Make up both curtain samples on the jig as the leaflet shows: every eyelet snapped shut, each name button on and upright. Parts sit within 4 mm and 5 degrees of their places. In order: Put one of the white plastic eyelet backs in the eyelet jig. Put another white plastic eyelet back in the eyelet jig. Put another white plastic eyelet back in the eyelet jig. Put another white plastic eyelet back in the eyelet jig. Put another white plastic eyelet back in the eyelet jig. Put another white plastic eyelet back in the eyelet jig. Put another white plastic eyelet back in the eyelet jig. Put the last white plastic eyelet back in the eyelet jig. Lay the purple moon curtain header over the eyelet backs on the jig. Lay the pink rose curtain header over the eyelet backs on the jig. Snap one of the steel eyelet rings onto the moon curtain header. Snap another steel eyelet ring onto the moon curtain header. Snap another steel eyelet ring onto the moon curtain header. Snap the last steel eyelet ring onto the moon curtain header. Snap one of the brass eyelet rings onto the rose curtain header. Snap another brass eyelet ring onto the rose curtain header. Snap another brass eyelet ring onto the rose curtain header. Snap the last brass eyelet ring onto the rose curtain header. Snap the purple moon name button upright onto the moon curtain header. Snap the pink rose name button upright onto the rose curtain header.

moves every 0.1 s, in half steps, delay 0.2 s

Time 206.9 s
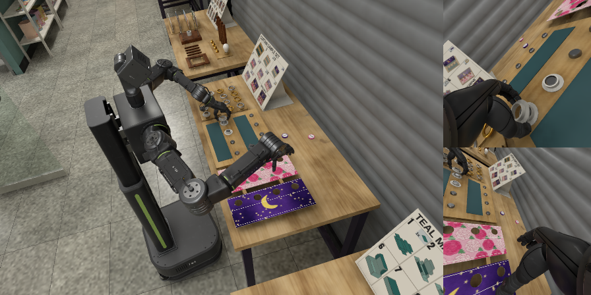C545 R531720444499600500553500585081t513490603i518589604m503589605r489590602l476588586e458690387 L473761567502600500400502498042t513488604i520434605m505434606r491466554l482467549e397705622

L530498385499514498500m500501500
L530498385499514498500e597516434
L529498387500514500500
L526498398500512500500t500499500
L519502412499510498500e567498440
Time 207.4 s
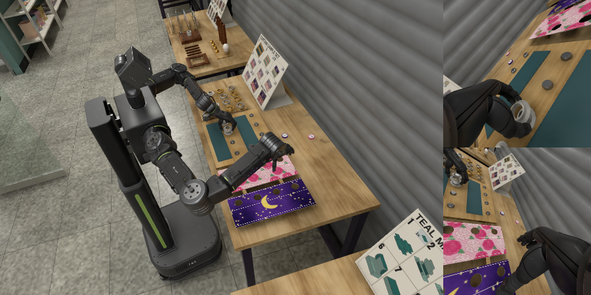C545 R531720444499600500553500585081t513490603i518589604m503589605r489590602l476588586e458691387 L479761544502600500400502508041t513488604i520435606m505434605r491466554l482467549e418709612

L511510441499506498500e549492458
L506520466499504498500
L500522487e513498487
L498516496
L497510499
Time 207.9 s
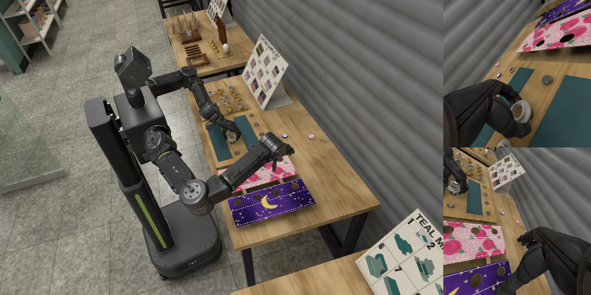C545 R531720444499600500553500585081t513490603i518589604m503589605r489590602l476588586e458691387 L483762528502600500401502514042t513489604i520435606m505434605r491466554l482467549e431709602

hold
hold
hold
hold
L499500503
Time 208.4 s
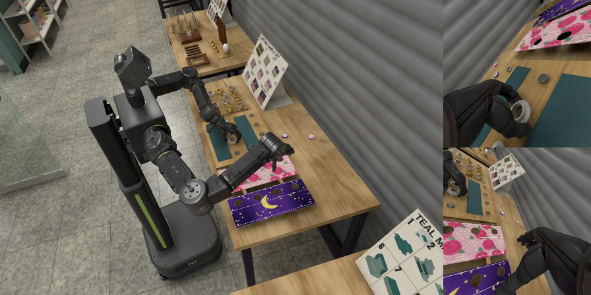C545 R531720444499600500553500585081t513490603i518589604m503589605r489590602l476588586e458690387 L483765527502600499401502514042t513489604i520435606m505434605r491466554l482467549e431710601

L500504504
L500506504
L497508504
hold
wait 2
Lm500501500
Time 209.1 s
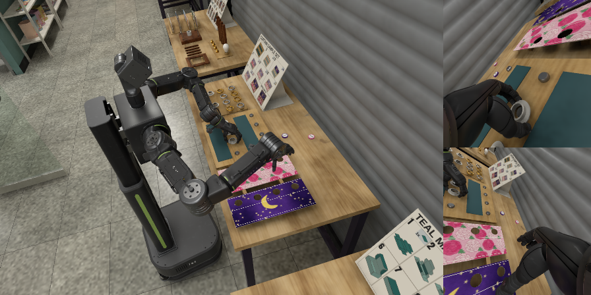C545 R531720444499600500553500585081t513490603i518589604m503589605r489590602l476588586e458690387 L484766528502600499401502514041t513488604i520435606m505434605r491466554l482467549e431710601

hold
Lt500501500i500499500m500499500
Lt500502500i500498500
Lt500503500i500498500m500498500
Lt500504500i500497500m500497500
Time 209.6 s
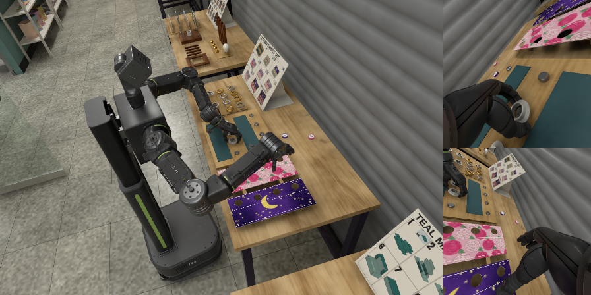C545 R531720444499600500553500585081t513490603i518589604m503589605r489590602l476588586e458690387 L484766528502600499401502514042t513488604i520433606m505433606r491466554l482467549e431710601

Lt500507500i500494500m500495500
Lt500508500r500500501l500500501
Lt500509501i500497500
Lt500510500
Lt500511500
Lt500512500
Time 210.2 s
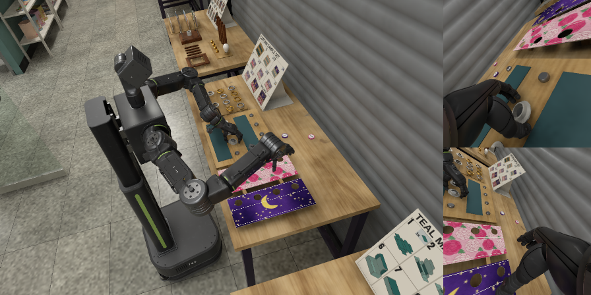C545 R531720444499600500553500585081t513490603i518589604m503589605r489590602l476588586e458690387 L484766528502600499401502514049t513489605i520428606m505428605r491466555l482467550e431710601

Lt500513500
Lt500514499
Lt500515499
Lt500516498
hold
Lt500519497i500498500m500498500
L490498503t500520497
Lt501521497
Lt501521497
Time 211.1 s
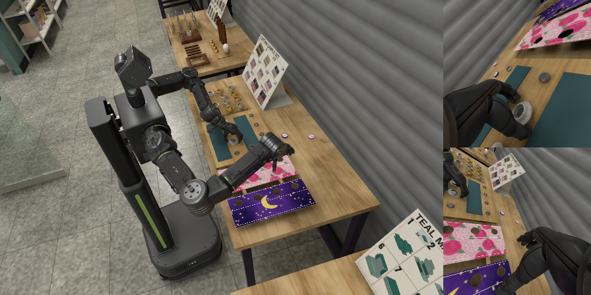C545 R531720444499600500553500585081t513490603i518589604m503589605r489590602l476588586e458690387 L484766528502600499401502514051t513491604i520427606m505427605r491466555l482467550e431710601

L489500501t501521497
hold
Lt502521496
hold
Lt503519497
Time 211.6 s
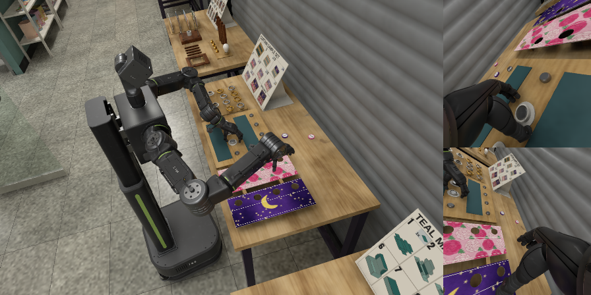C545 R531720444499600500553500585081t513490603i518589604m503589605r489590602l476588586e458690387 L484765528503600499401503514054t512492604i520426606m505426605r491466555l482467550e431710601

Lt500496501
Lt499487503
L500492500i500502500m500501500
L498476501t499492501
L494464514t499498501i500498500
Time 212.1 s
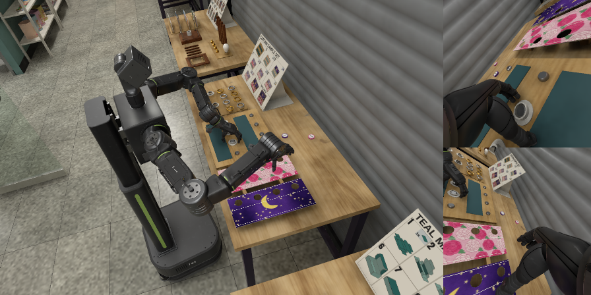C545 R531720444499600500553500585081t513490603i518589604m503589605r489590602l476588586e458690387 L483765528502600499401502514062t513500604i520426606m505426605r491466555l482467550e430710601

L488460539500498500500t500496501i500500499m500502500r500500499l500500499
L479468571500496500500t500498500m500501500r500501501l501500500
L472480596i500499500m500501500r500501500e428474567
L467490614500494500500t500498500i500500501m500501500r500500499l500500499
L464494622500494500500t500499500i500501500m500499500r500499500l500500501
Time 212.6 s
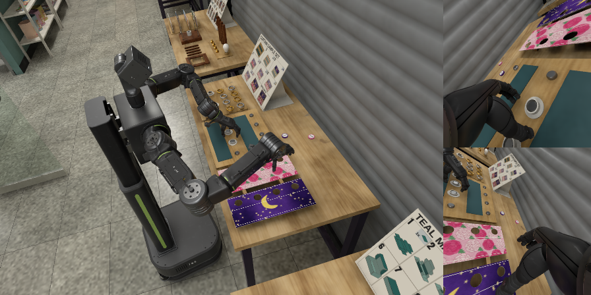C545 R531720444499600500553500585081t513490603i518589604m503589605r489590602l476588586e458690387 L481759535502600499401502513056t513495605i520427605m505428605r491466555l482467550e427707606

L464494627500492500500t500498500i500503500m500501500l500501500e389474564
L463496628r500500499l500500499
L460498627501494502500t500500499i500499500m500499500r500501500l500500501
L461502624501494502500t500501500i500499500m500499500l500500501
L463500623500492500500r500500501
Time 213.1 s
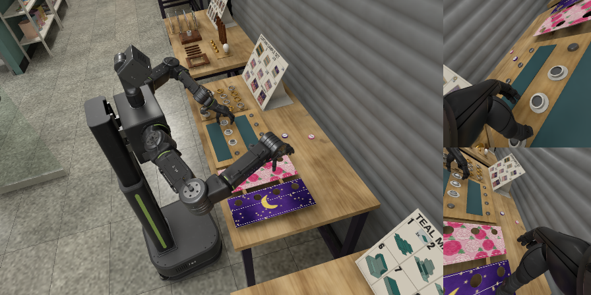C545 R531720444499600500553500585081t513490603i518589604m503589605r489590602l476588586e458690387 L475758559503600499400503509052t513493605i520428605m505428606r491466554l482467549e406702620

L465500624500492500500
L465500624500492500500
L464500625500494500500
L464500625500494500500
L464500627502494499500
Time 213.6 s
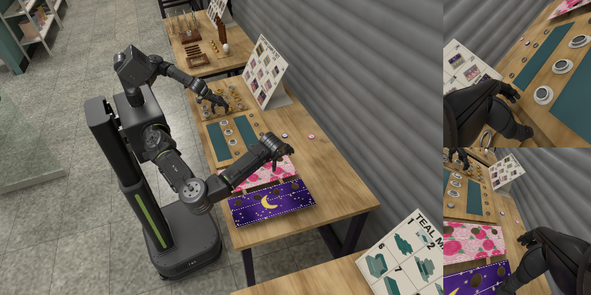C545 R531720444499600500553500585081t513490603i518589604m503589605r489590602l476588586e458689387 L468759585502600499400502504055t513494605i520427605m505427605r492466555l482467550e384698626

L466504621502494499500
L470508606502494499500
L477518580
L486528549
L493534526
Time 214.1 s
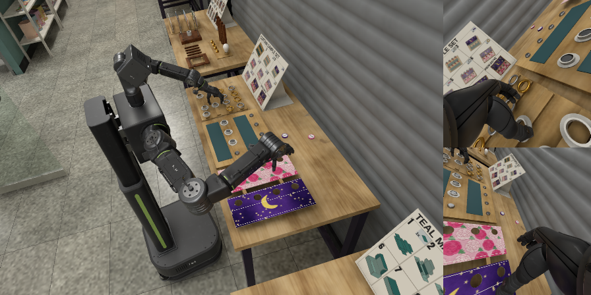C545 R531720444499600500553500585081t513490603i518589604m503589605r489590602l476588586e458689387 L461760610503600500400503500055t513494605i520427605m505427605r492466555l482467550e366696626

L495532509
L498526501
L497522499
L497516499
L497512499
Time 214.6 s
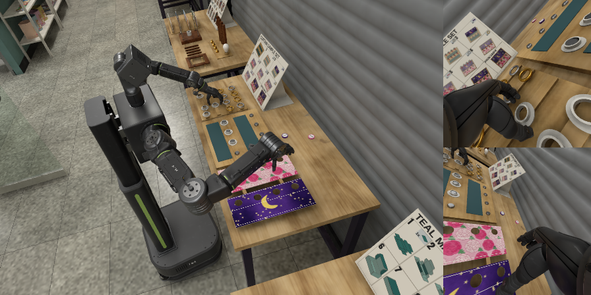C545 R531720444499600500553500585081t513490603i518589604m503589605r489590602l476588586e458689387 L460766613502600500400502500055t513494605i520427605m505427605r492466555l482467550e366697626

L497508499
L497506499
hold
hold
hold
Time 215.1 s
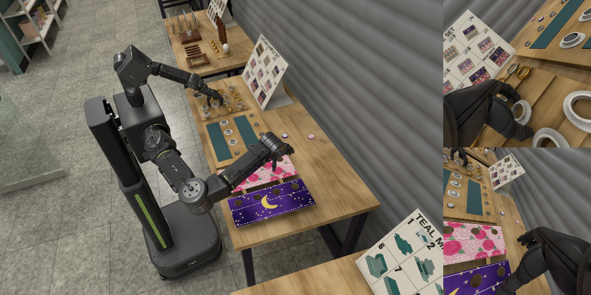C545 R531720444499600500553500585081t513490603i518589604m503589605r489590602l476588586e458689387 L460768613503600500400503500055t513494605i520427605m505427605r492466555l482467550e367698626

hold
Lt500497500i500503500m500504500
Lt500496500i500505500m500505500
Lm500505500
Lt500496500i500504500m500503500
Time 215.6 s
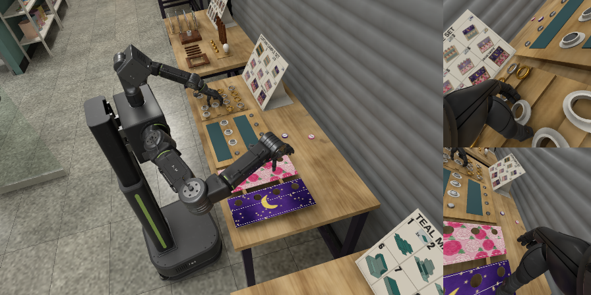C545 R531720444499600500553500585081t513490603i518589604m503589605r489590602l476588586e458689387 L460768613502600500400502500052t513494605i520429605m505430606r492466555l482467550e367698626

L500500500t500496500
Lt500496500
Lt500497500i500502500m500502500l501500499
Lr500500498l501500498
Lt500497500
Li500502500m500503500
Lr500499499l500499499
Lt500496500
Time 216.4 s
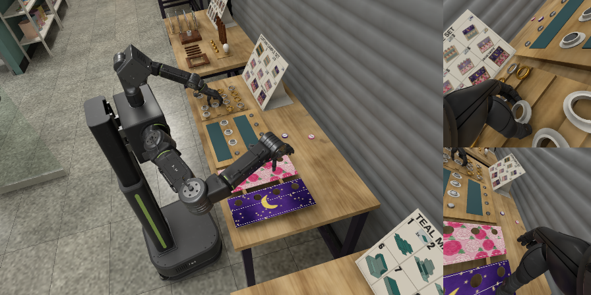C545 R531720444499600500553500585081t513490603i518589604m503589605r489590602l476588586e458689387 L460768613502600500400502500043t513490605i520435606m505435606r492466554l482467549e367698626

hold
Lt500497500
hold
L497498499t500498500
L497496499r500500501l500500501
L497490499
L497484499
L499474498
L498462496
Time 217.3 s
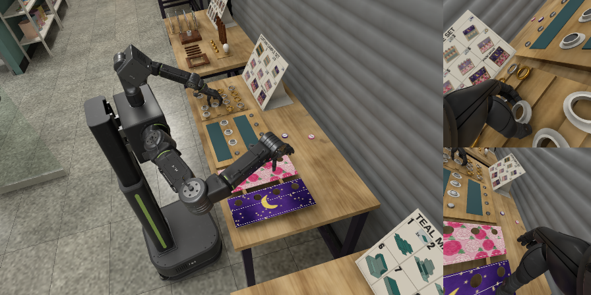C545 R531720444499600500553500585081t513490603i518589604m503589605r489590602l476588586e458689387 L460767613502600500400502500042t513490605i520436606m505436606r492466554l482466549e367698626

L504462476
L512468447500502500500
L521482416498506501500r500501501
L527492396498508501500l500501501
L528498386500508500500
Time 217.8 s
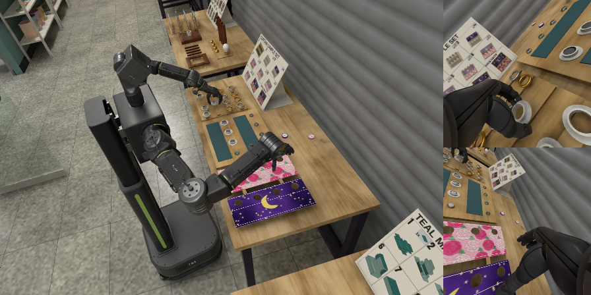C545 R531720444499600500553500585081t513490603i518589604m503589605r489590602l476588586e458689387 L461761608503600500400503500042t513490605i520436606m505436606r492466554l482466549e366697626

L531500382500508500500
L532500379499508498500e586516498
L533500377499508498500
L532498375499510498500
L532496375500510500500
